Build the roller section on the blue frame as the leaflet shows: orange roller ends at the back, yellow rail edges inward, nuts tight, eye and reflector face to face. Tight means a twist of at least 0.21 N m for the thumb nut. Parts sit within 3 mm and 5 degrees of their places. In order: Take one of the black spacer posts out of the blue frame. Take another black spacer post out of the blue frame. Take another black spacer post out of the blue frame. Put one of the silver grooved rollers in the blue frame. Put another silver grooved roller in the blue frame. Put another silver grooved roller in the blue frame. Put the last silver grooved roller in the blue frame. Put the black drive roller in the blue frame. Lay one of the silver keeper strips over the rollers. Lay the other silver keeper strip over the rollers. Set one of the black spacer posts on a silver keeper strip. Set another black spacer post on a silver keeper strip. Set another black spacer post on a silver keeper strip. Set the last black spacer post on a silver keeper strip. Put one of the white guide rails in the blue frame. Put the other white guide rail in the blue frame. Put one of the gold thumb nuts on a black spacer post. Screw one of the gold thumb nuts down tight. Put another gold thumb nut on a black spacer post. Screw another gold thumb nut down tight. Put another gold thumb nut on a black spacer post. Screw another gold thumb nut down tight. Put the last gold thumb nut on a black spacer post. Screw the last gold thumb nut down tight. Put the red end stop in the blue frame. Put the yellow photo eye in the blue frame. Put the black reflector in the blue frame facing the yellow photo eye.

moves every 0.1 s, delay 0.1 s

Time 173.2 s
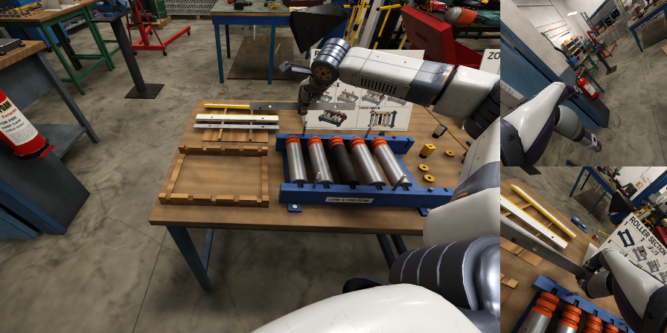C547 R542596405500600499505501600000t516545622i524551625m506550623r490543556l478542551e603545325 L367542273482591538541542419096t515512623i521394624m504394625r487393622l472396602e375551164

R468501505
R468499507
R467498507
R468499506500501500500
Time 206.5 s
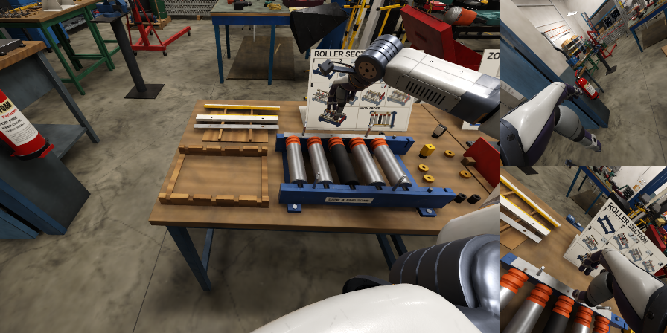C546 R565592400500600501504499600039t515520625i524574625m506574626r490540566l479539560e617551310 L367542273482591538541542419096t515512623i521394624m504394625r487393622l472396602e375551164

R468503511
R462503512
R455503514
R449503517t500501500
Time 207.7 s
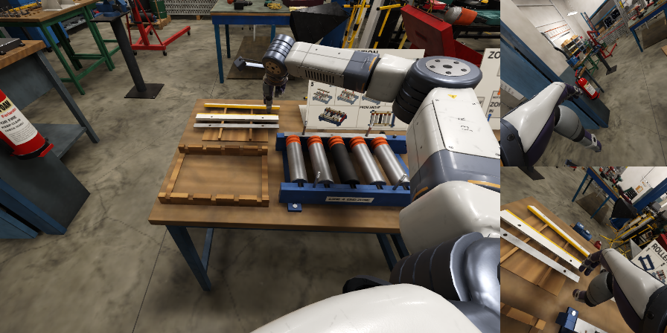C546 R513598418500600500504500600038t515520625i524574625m506573625r490540566l479539560e577546340 L367542273482591538541542419096t515512623i521394624m504394625r487393622l472396602e375551165

R455526521 Le501497498
R459528520
R464529518
R468525516
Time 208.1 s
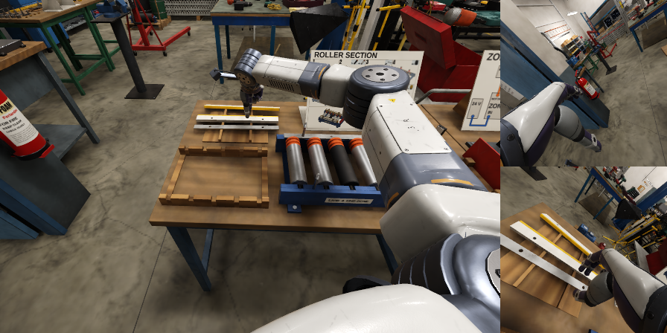C546 R495609427500600499504500600037t515520625i524573625m506573625r490540566l479539560e555552346 L367543273482591538541542419096t515512623i521394624m504394625r487393622l472396602e375551164

R478526511
R487526508e474513498
R496524506 Le500500500
R500521504
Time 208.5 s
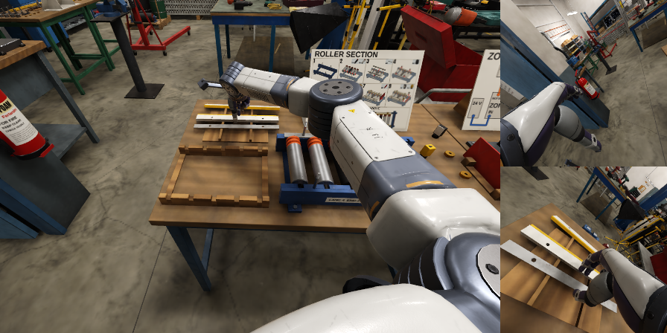C546 R485619432500600500504500600037t515520625i524573625m506573625r490540566l479539560e540558346 L367542273482591538541542419096t515512623i521394624m504394625r487393622l472396602e375551164

R501515503
R500511502
hold
hold
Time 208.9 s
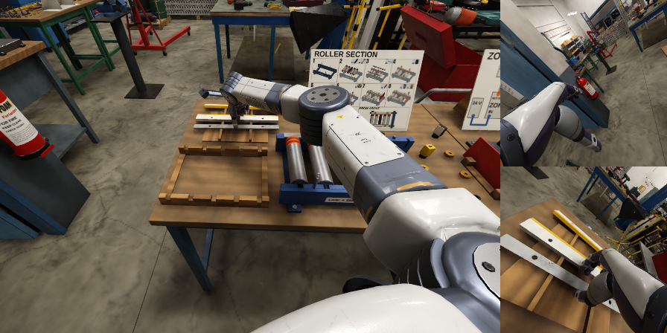C546 R485625433500600500504500600037t515520625i524573625m506573625r490540566l479539560e536562345 L367543273482591538541542419096t515512623i521394624m504394625r487393622l472396602e375551164

R501500500
hold
hold
hold
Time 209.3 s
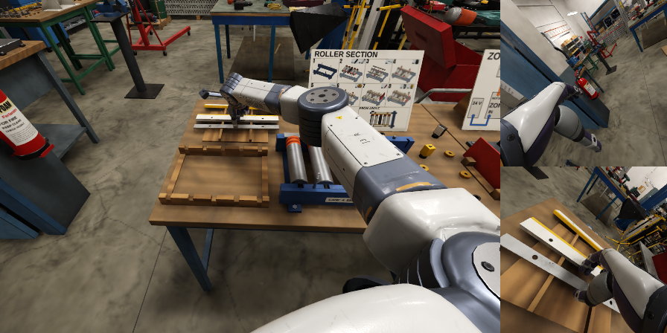C546 R485626433500600500504500600037t515520625i524573625m506573625r490540566l479539560e537562345 L367543273482591538541542419096t515512623i521394624m504394625r487393622l472396602e375551164

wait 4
R501501500
R501503500
R501505499
R501506499
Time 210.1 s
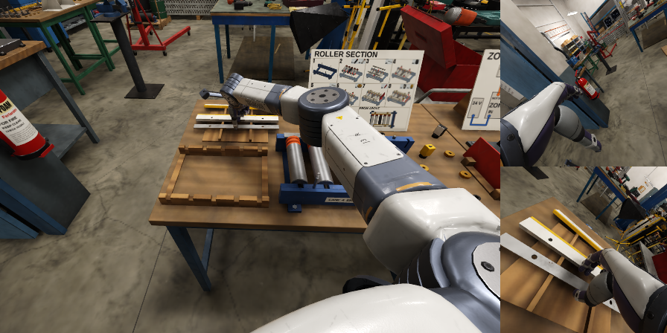C546 R486627433500600500504500600037t515520625i524573625m506573625r490540566l479539560e537562345 L367543273482591538541542419096t515512623i521394624m504394625r487393622l472396602e375551164

R501506499
R501507499499499500500m501501500
R501508499m501502500
R501508500m501503501
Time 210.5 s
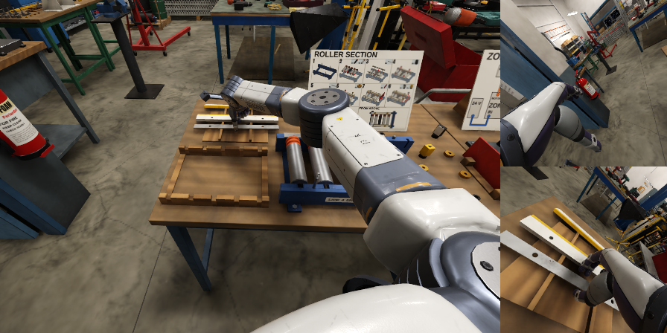C546 R486628433500600501504499600036t515520625i524573625m506570625r490540566l479539560e537563345 L367543273482591538541542419096t515512623i521394624m504394625r487393622l472396602e375551165

hold
Rm500504502
R500507500m500505502
hold
Rm500506502
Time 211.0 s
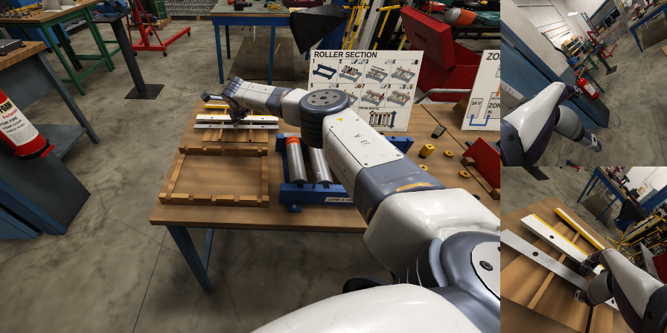C546 R486628433500600501503499600036t515520625i524573625m506570625r490540566l479539560e537563346 L367543273482591538541542419096t515512623i521394624m504394625r487393622l472396602e375551165

hold
Rm500506502
Rm500506502
hold
Rm500505501
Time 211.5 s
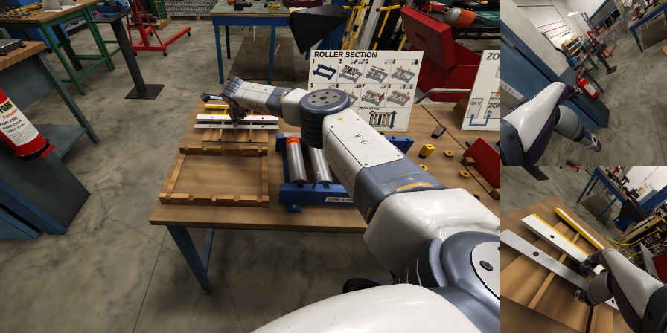C546 R486628433500600501503499600037t515520625i524573625m506572625r490540566l479539560e538563346 L367543273482591538541542419096t515512623i521394624m504394625r487393622l472396602e375551165

hold
hold
hold
hold
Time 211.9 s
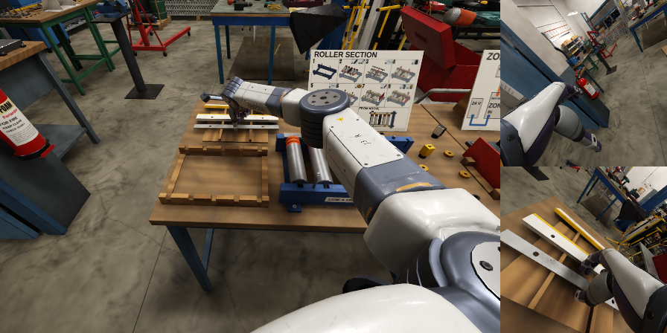C546 R486628433500600501503499600038t515520625i524573625m506575626r490540566l479539560e538563345 L367543273482591538541542419096t515512623i521394624m504394625r487393622l472396602e375551165

Rm500502501
Rt500503499i500499500m500501500
Rt500502499m500498500
R501506500
Rt501505499i500498499m500498499r500500499l500500499
R501506499t501509499i500496499m500496499r500500497l501500498
Rt501510498m500496499l501500497
R501505499i499497500m500496500r500500497
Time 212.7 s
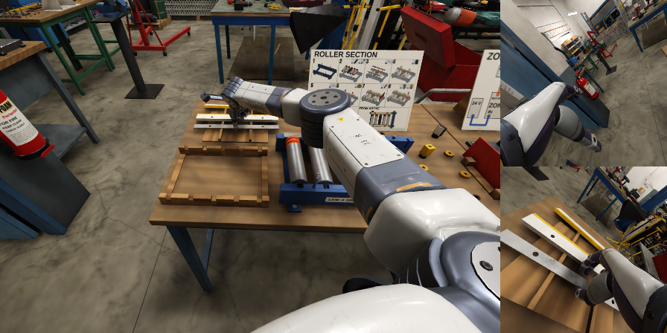C546 R486628433500600501503499600028t516528623i524569625m506573624r490540564l479539558e538563345 L367543273482591538541542419096t515512623i521394624m504394625r487393622l472396602e375551165

Rt500502500i500499500r500500497l501500497
Ri500499500m500499500r500500497
Rt499491502i501502501m500501501r500501503l500500502
Rt499491502i500502501
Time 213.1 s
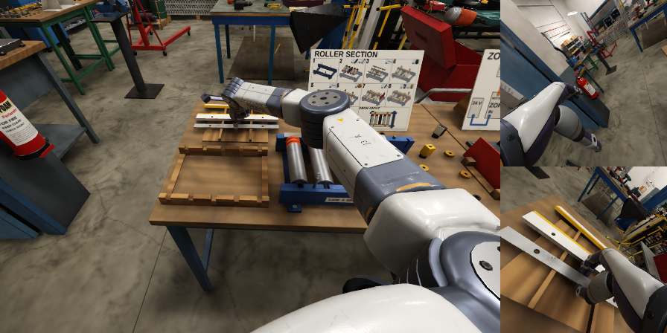C546 R486629432500600500503500600023t516531623i524568625m506569624r490540561l480539555e538563345 L367543273482591538541542419096t515512623i521394624m504394625r487393622l472396602e375551164

Rm500501502
Rt500501500i500499500m500501501r500500502l500500502
Rt500502500m500499501
Rm500499500
Rt500501500
hold
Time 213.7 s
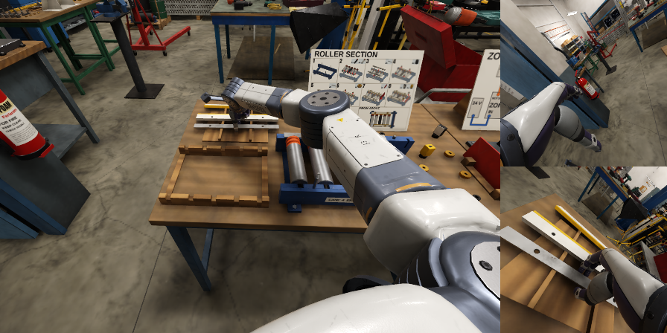C546 R486629432500600500503500600029t515525625i524569625m506569626r490540566l479539559e538563345 L367543273482591538541542419096t515512623i521394624m504394625r487393622l472396602e375551164

Rm500500499
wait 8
R500501500
hold
R501502501
hold
hold
hold
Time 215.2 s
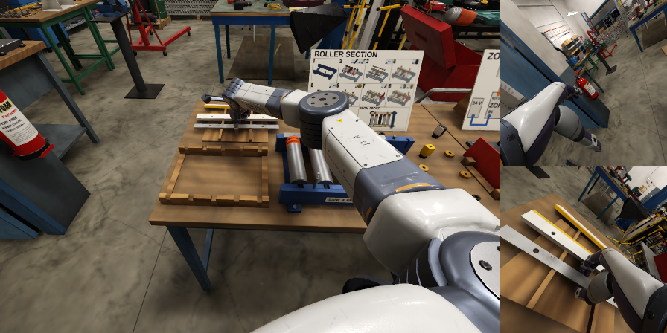C546 R486630433500600500503500600028t515525625i524569625m506568626r490540566l479539559e537564345 L367543273482591538541542419096t515512623i521394624m504394625r487393622l472396602e375551164

hold
Rm500500501
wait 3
Rt500506500i500495500m500495500
hold
Rt500502500i500499500m500498499
Rt500505498i499498499m500497498r500500499l500501499
Rt501510497i499496499m500495498r500500497l500500498
Ri499495499l501500497
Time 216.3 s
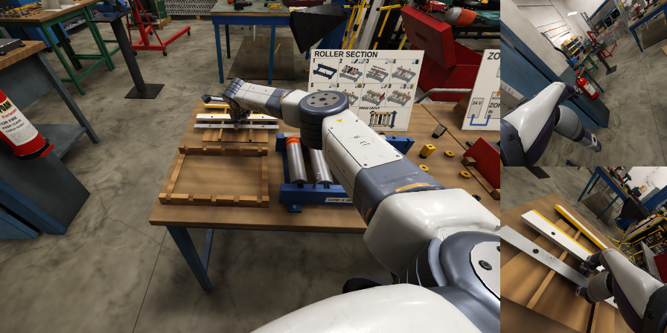C546 R486630433500600500503500600022t515528625i524566626m506566626r490540566l479539559e537564345 L367543273482591538541542419096t515512623i521394624m504394625r487393622l472396602e375551164

Rr500500497l501500497
Rt501509498m500494498r500500497
Rl500500498
Rr500500497l500500498
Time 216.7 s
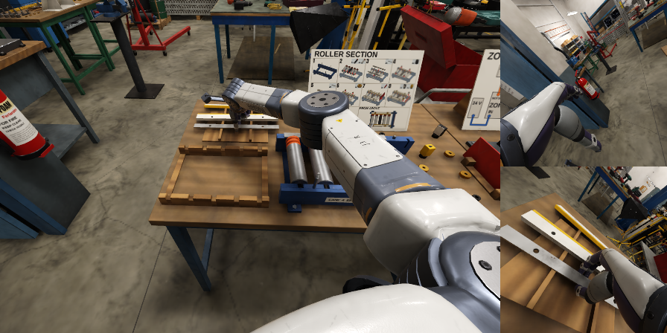C546 R486630433500600500503500600020t515530624i523565625m507565625r490540561l479539556e537564345 L367543273482591538541542419096t515512623i521394624m504394625r487393622l472396602e375551164

hold
R500498499m499495498r500501497l500501498
R500496499
R501495500
R501494500r500501498l500501499
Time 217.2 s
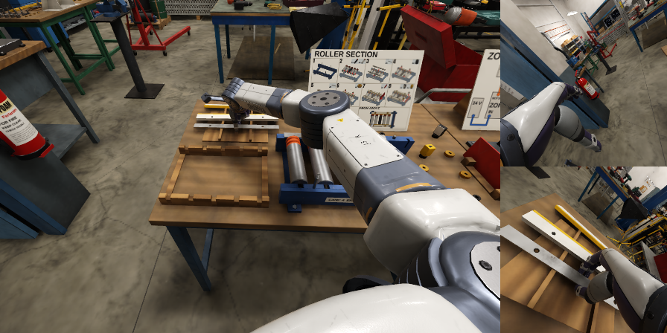C547 R486629432500600500503500600020t515530624i523565625m506564625r490541558l479540553e538563345 L367543273482591538541542419096t515512623i521394624m504394625r487393622l472396602e375551164

R500494499
R500494498
R500495499t500510498r499501499l500501499
R500497499
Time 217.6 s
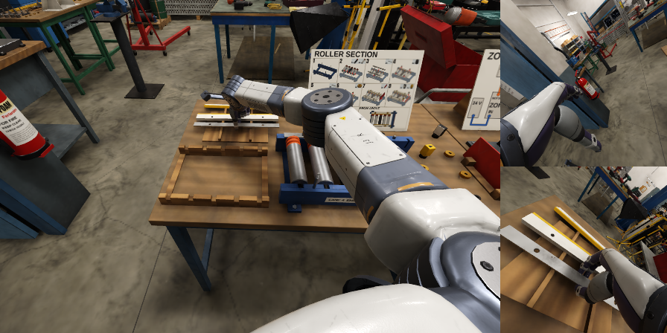C547 R486627432500600500503500600020t515530624i523565625m506564625r490542557l479541552e539562345 L367543273482591538541542419096t515512623i521394624m504394625r487393622l472396602e375551164

hold
hold
hold
hold
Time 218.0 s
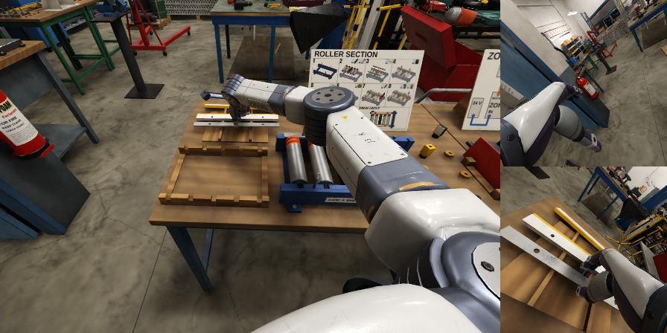C547 R486627432500600500503500600020t515530625i523565625m506564625r490543556l478542551e539562345 L367543273482591538541542419096t515512623i521394624m504394625r487393622l472396602e375551164

hold
hold
Rt500509497m500496499
hold
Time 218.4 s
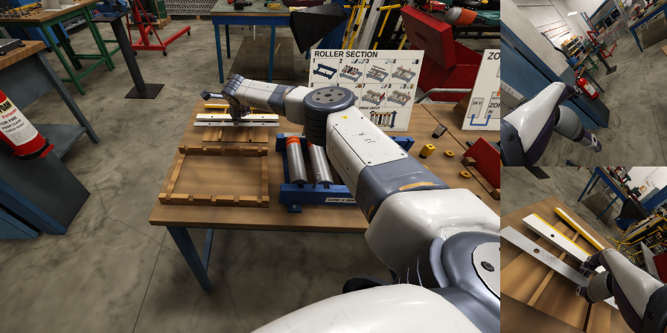C547 R486627432500600500503500600020t515530625i523565625m506564625r490543556l478542551e539562345 L367543273482591538541542419096t515512623i521394624m504394625r487393622l472396602e375551164

R500498500
R499494500
R499490499
R499486499
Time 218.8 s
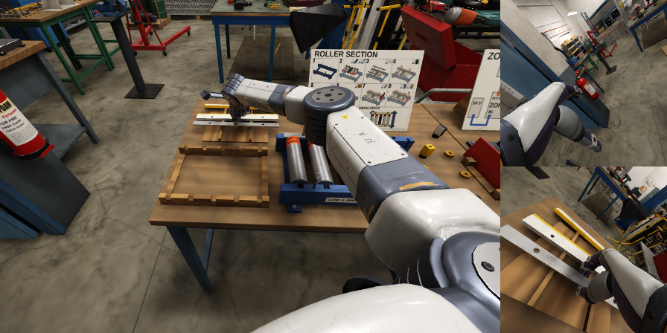C547 R486626432500600500503500600020t515530624i523565625m506565626r490543556l478542551e539562345 L367543273482591538541542419096t515512623i521394624m504394625r487393622l472396602e375551164

R500483499
R500479498
R499476495500499500500
R498473492
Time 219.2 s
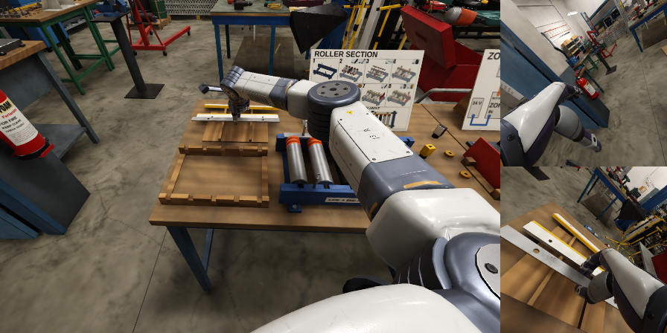C547 R486620431500600500503500600020t515530624i523565625m506565626r490543556l478542551e541558346 L367543273482591538541542419096t515512623i521394624m504394625r487393622l472396602e375551164

R496471487500498500500
R494470481500497500500
R493473474500496500500e520481500
R491480466500495500500 Le500500500
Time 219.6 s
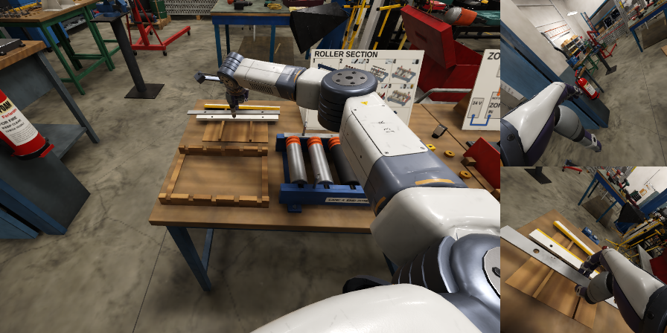C547 R484609426500600500500500600020t515530624i523565625m506565626r490543556l478542551e547553346 L367543273482591538541542419096t515512623i521394624m504394625r487393622l472396602e375551164

R489487461500494500500
R490492459499494500500
R490492459499494500500e517490498
R490492459499494500500 Le500500500
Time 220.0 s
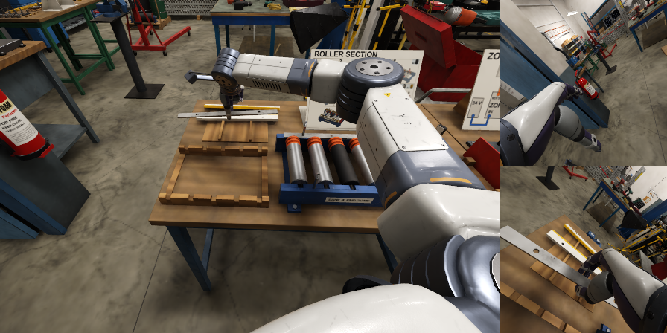C546 R480603412500600501493499600020t515530624i523565625m506565626r490543556l478542551e555548346 L367543273482591538541542419096t515512623i521394624m504394625r487393622l472396602e375551164

R489492459499493500500
R490493459499493500500e509494498
R489492459499494500500
R489493459500494500500
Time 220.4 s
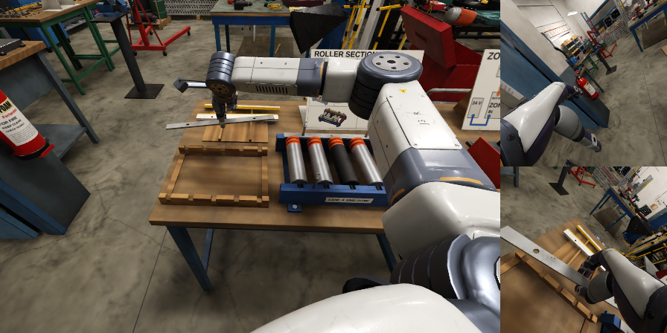C546 R476600396500600500484500599020t515530624i523565625m506565626r490543556l478542551e560545345 L367543273482591538541542419096t515512623i521394624m504394625r487393622l472396602e375551164

R488495458500494500500
R489495458499493500500
R490495459499493500500e499494499
R489494459499494500500
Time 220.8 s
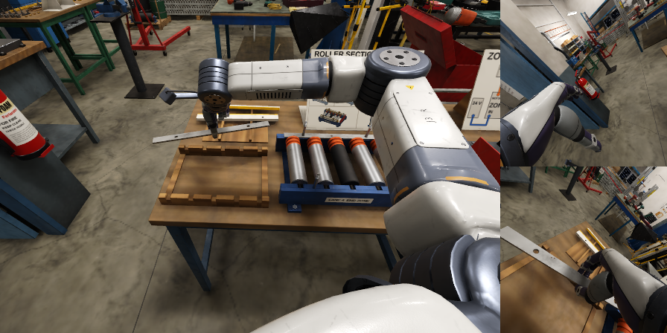C546 R472597379500600501476499597020t515530624i523565625m506565626r490543556l478542551e561544344 L367543273482591538541542419096t515512623i521394624m504394625r487393622l472396602e375551164

R488494459500494500500
R489493459500494500500
R490493460499494499500
R492493462499494499500e491492500
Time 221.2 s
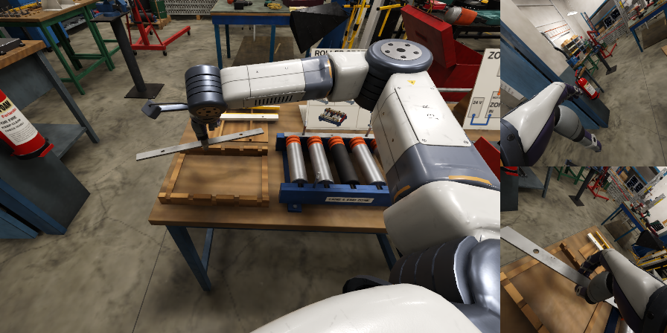C547 R468595365500600501469499595020t515530624i523565625m506565626r490543556l478542551e560541344 L367542273482591538541542419096t515512623i521394624m504394625r487393622l472396602e375551165

R492494465499494500500
R492495468500495500500
R492495471500496500500
R492495474500496500500
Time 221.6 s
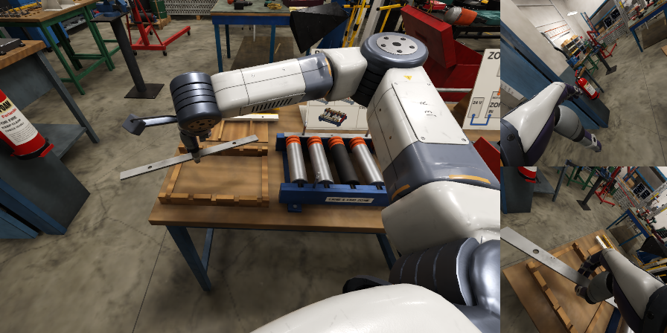C546 R464592349500600500461500592020t515530624i523565625m506565626r490543556l478542551e556539344 L367542273482591538541542419096t515512623i521394624m504394625r487393622l472396602e375551165

R493496478499497500500
R495497482499497500500
R496498485
R497498489500498500500
